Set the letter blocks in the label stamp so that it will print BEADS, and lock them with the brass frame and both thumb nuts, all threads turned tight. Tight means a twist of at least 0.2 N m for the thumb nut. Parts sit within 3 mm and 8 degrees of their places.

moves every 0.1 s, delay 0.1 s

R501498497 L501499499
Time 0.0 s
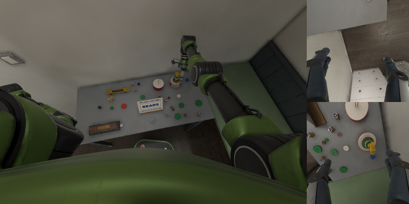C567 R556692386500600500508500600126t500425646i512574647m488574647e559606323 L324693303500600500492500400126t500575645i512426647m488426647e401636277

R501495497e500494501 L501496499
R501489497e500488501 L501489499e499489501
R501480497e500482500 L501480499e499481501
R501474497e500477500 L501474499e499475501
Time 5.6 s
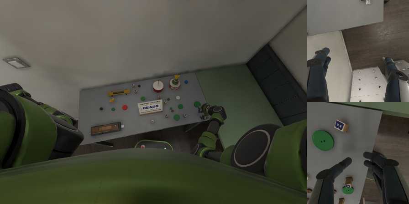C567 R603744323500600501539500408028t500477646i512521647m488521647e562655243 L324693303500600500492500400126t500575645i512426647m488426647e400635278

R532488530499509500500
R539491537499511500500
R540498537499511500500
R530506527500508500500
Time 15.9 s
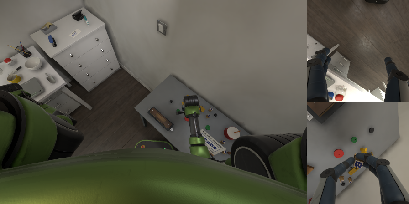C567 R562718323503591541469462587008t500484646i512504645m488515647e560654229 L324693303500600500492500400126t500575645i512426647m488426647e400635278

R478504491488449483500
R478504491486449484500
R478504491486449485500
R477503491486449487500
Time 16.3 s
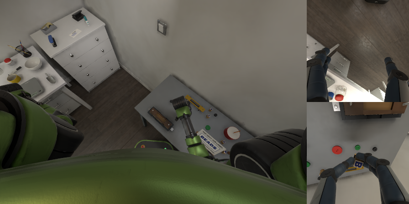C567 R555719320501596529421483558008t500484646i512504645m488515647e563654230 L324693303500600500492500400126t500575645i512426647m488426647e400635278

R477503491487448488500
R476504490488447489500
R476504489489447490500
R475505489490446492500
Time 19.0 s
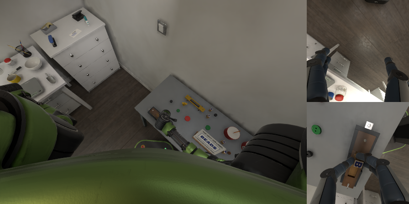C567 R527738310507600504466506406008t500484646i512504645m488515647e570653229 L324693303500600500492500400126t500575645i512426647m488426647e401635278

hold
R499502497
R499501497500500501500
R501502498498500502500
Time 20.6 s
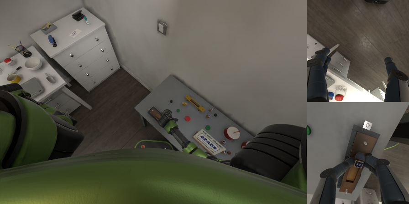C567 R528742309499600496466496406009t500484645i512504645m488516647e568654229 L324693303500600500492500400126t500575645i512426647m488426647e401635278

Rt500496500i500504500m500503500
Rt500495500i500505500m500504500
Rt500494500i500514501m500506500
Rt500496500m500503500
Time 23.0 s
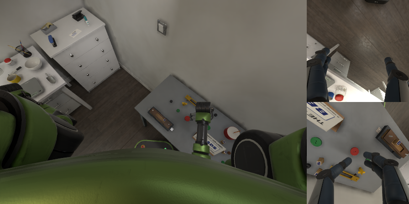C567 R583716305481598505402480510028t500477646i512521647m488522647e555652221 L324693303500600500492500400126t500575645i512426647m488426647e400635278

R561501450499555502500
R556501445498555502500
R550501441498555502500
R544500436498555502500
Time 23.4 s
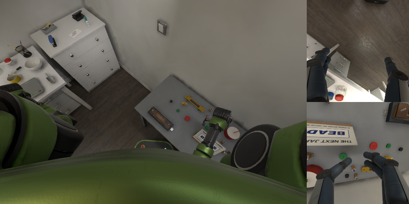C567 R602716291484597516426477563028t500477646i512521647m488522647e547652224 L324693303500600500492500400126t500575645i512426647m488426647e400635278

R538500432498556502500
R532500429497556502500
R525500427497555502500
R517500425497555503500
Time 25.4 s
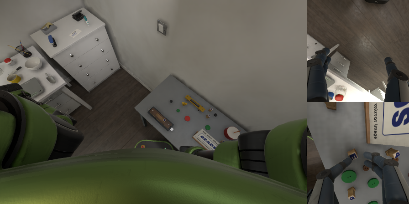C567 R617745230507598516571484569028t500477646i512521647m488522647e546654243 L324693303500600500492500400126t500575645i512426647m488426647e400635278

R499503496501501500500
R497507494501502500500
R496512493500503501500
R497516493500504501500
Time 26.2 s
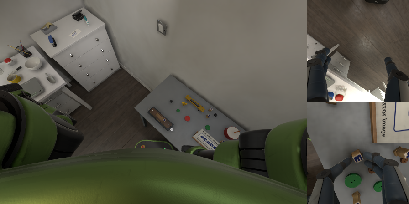C567 R615751228507598516574484566028t500477646i512521647m488522647e548654243 L324693303500600500492500400126t500575645i512426647m488426647e400635278

hold
hold
hold
Rt500505500i500495500m500494500
hold
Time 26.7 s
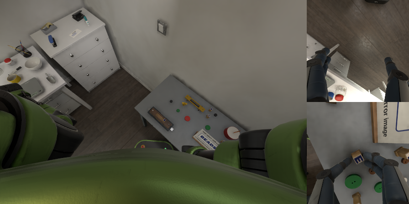C567 R615751228507598516574484565028t500477646i512521647m488522647e549654243 L324693303500600500492500400126t500575645i512426647m488426647e400635278

Rt500505500i500494500m500494500
Rt500505500i500494500m500494500
R501500499t500505500i500494500m500494500
Rt500501500i500499500m500494500
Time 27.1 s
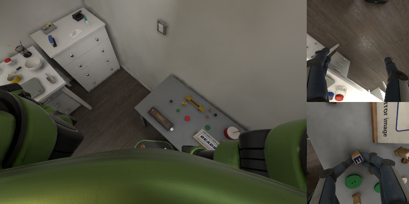C567 R615751228507598516574484565015t500483646i512516647m488515647e549654243 L324693303500600500492500400126t500575645i512426647m488426647e400635278

Rm500494499
Rm500494500
Ri500499499m500494500
Rt500502499i500497499m500500499
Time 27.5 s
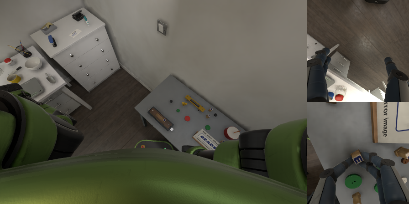C567 R615751228507598516574484565012t500482646i512516648m488508647e549654243 L324693303500600500492500400126t500575645i512426647m488426647e400635278

Rt500506498i500494498m500499498
Rt500507498i500493498m500499499
Rm500498499
R501499499
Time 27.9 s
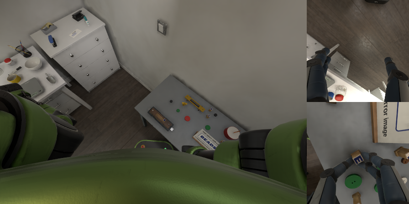C567 R615751228507598516574484565009t500485645i512516647m488506645e549654243 L324693303500600500492500400126t500575645i512426647m488426647e400635278

R501497499
R501492500t500504498
R500485500
R497478505500497500500
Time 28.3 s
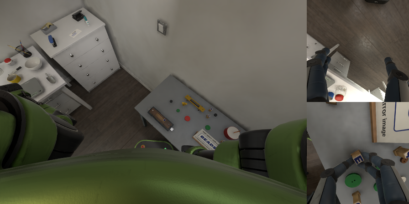C567 R615750228507598516574484565009t500485645i512516647m488505645e548654243 L324693303500600500492500400126t500575645i512426647m488426647e400635278

R492473513500493501500
R483474525500483504500
R472480538499472507500
R463488546499462510500
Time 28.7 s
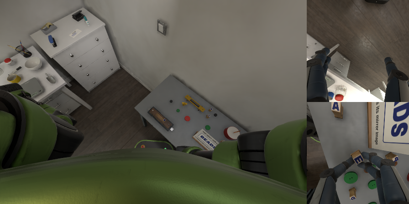C567 R612742233504599516567486573009t500485645i512516647m488505645e543653243 L324693303500600500492500400126t500575645i512426647m488426647e400635278

R456494550499455512500
R455496552500451514500
R456494554501449514500
R459492556503448513500
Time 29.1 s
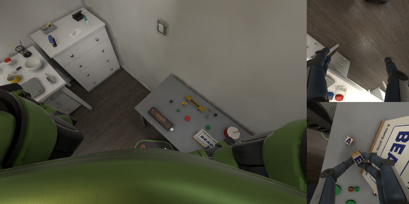C567 R598739250484598511526493596009t500485645i512516647m488505645e537651234 L324693303500600500492500400126t500575645i512426647m488426647e400635278

R460492557504448512500
R459494556504447511500
R455496554504447510500
R451495552505447508500
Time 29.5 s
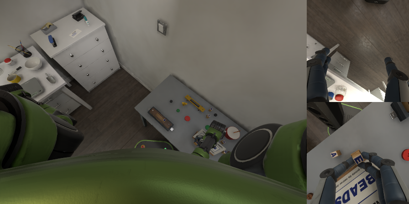C567 R584737268469595499470491595009t500485645i512516647m488505645e544652224 L324693303500600500492500400126t500575645i512426647m488426647e400635278

R447493552507447506500
R444490553508447504500
R441488554509448503500t500504499i500492497
R438488553510450501500
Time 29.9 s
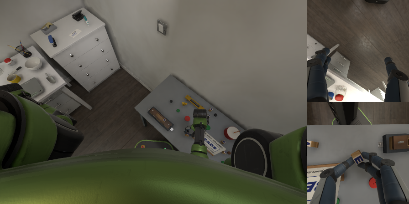C567 R568734284469594485423484561009t500485645i512516647m488505645e555653222 L324693303500600500492500400126t500575645i512426647m488426647e400635278

R434490551511452500500
R431489548511455499500
R431484545513459498500
R432480542513463497500
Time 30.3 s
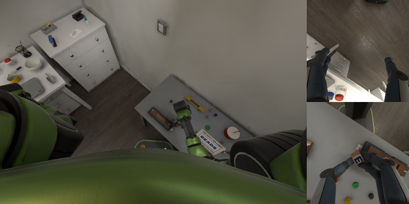C567 R548731301479596481403481512009t500484645i512515647m488505645e562654230 L324693303500600500492500400126t500575645i512426647m488426647e400635278

R434478538513467497500
R441486532512472497500
R452499524510476498500
R467512516507481498500
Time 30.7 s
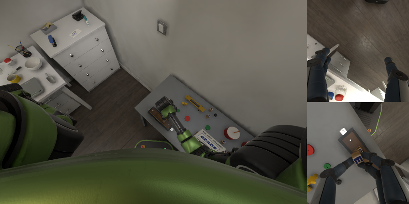C567 R528725313489599489404487475009t500484645i512515647m488505645e561655240 L324693303500600500492500400126t500575645i512426647m488426647e401635278

R482520508504487499500
R492519504502492500500
R498515500
R500509500
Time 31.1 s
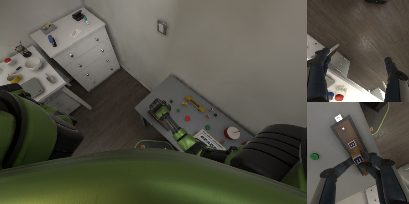C567 R522731316493599491409490461009t500484645i512515647m488505645e558655244 L324693303500600500492500400126t500575645i512426647m488426647e401636278

hold
hold
L501499499
R501500499
hold
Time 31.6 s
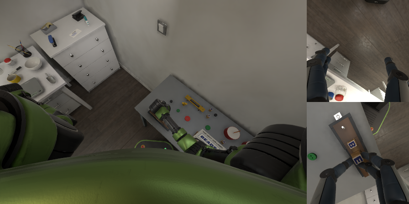C567 R521733317492599492409489460009t500484645i512515647m488505645e557655245 L324693303500600500492500400126t500575645i512426647m488426647e401636278

hold
R500506498503500496500
R500512496505500493500
R501517496
R503518495
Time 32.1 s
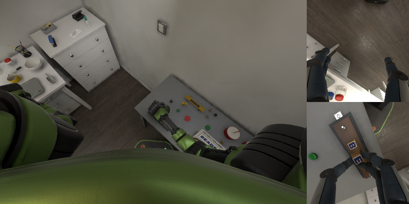C567 R521735316497600494409495460009t500484645i512515647m488505645e557655245 L324693303500600500492500400126t500575645i512426647m488426647e401636278

R503516497
R502512498
R501507498
R500504497
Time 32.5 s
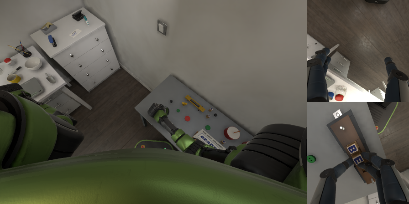C567 R522740316498600496409497460009t500484645i512515647m488505645e556654246 L324693303500600500492500400126t500575645i512426647m488426647e401636278

R499502497
R499501497
R500502498498500502500
R502503500496500504500
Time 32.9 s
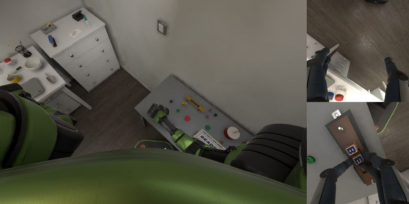C567 R521741315498600496409497460009t500484645i512515647m488505645e556654246 L324693303500600500492500400126t500575645i512426647m488426647e401636278

R503503501495500506500
R505503501494501506500
R505503499
hold
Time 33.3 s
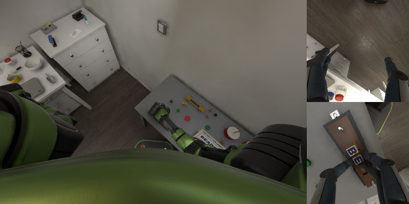C567 R522742315493599490409489460009t500484645i512515647m488505645e556654247 L324693303500600500492500400126t500575645i512426647m488426647e401636278

R502502498499500501500
hold
hold
hold
R501500499
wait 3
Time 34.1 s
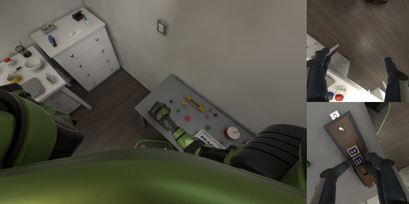C567 R522742315491599489409488461009t500485645i512516647m488505645e556654247 L324693303500600500492500400126t500575645i512426647m488426647e401636278

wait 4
Rt500503499i500495498
Rt500501500i500498500
Rt500499500i500501500m500501500
Rt500497500i500502500m500503500
Rt500496500i500503499m500504500
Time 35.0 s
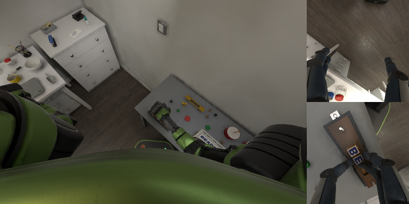C567 R522742315491599489409488461009t500484645i512517647m488505645e556654247 L324693303500600500492500400126t500575645i512426647m488426647e401636278

Rt500495500i500504499m500506500
Rt500491500i500506499m500513501
Rt500490501i500503500m500513502
Rt500490501
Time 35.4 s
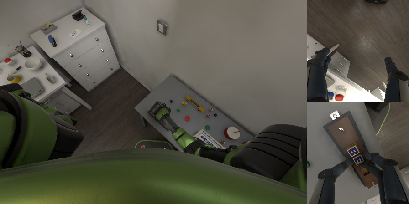C567 R522742315491599489409488461019t500480644i512521646m488512645e556654247 L324693303500600500492500400126t500575645i512426647m488426647e401636278

Rt500493501m500505501
R501498499t500497501
R501491499t500504500
R503482498500501500500t500506500m500501500
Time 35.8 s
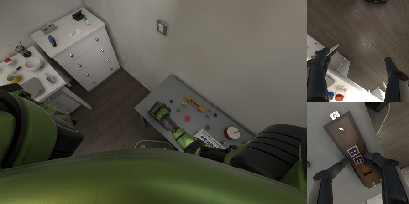C567 R523742315491599489409488461034t500471646i512522647m488521647e556654247 L324693303500600500492500400126t500575645i512426647m488426647e401636278

R510472496500507501500
R520468492500517503500
R530477488499530506500
R537492483498541509500
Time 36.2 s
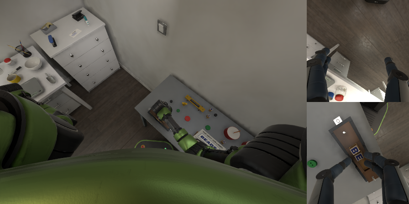C567 R525735314490599489407487467028t500477646i512522647m488522647e559655243 L324693303500600500492500400126t500575645i512426647m488426647e401636278

R540505481496548511500
R539511478495552512500
R536513476494553511500
R534514474493553509500
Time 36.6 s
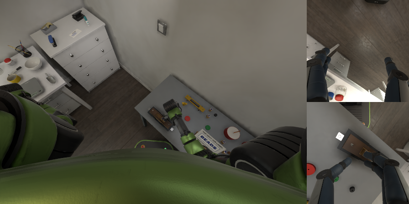C567 R536734309474597495404475515028t500477646i512522647m488522647e562655236 L324693303500600500492500400126t500575645i512426647m488426647e400636278

R532513471492553507500
R530512469490553505500
R529512468489553504500
R527512469488553504500
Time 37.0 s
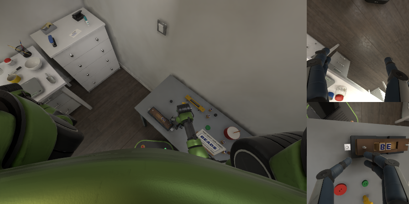C567 R546739301466594506432471567028t500477646i512522647m488522647e561654228 L324693303500600500492500400126t500575645i512426647m488426647e400635278

R525512469488553503500
R522512469486552503500
R520512469485552504500
R518511470484552504500
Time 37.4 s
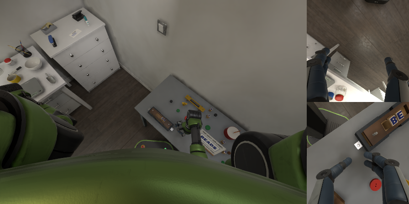C567 R554743291467594513483480597028t500477646i512522647m488522647e557653223 L324693303500600500492500400126t500575645i512426647m488426647e400635278

R516511470483552505500
R514510470482551505500
R513509471482551505500
R513509472482551504500
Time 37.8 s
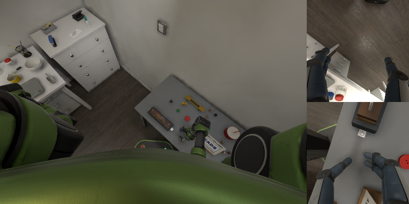C567 R560746282470595514540499592028t500477646i512522647m488522647e551652222 L324693303500600500492500400126t500575645i512426647m488426647e400635278

R512507473482551503500
R513505474481551503500
R514502475480551502500
R516499475479550501500
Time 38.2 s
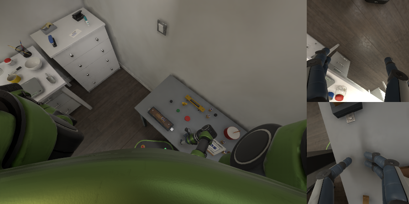C567 R564749273474596511583517554028t500477646i512522647m488522647e544652224 L324693303500600500492500400126t500575645i512426647m488426647e400635278

R518496474478549498500
R521493473478548496500
R523489472478548493500
R524486472479548492500
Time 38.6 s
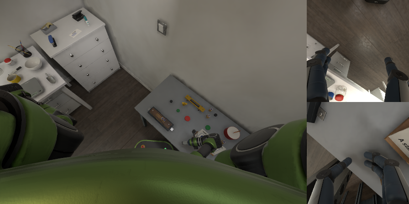C567 R569748265478597501597522497028t500477646i512522647m488522647e537651227 L324693303500600500492500400126t500575645i512426647m488426647e400635278

R524483473480549492500
R523482475482550492500
R522483477484551494500
R521486478486552495500
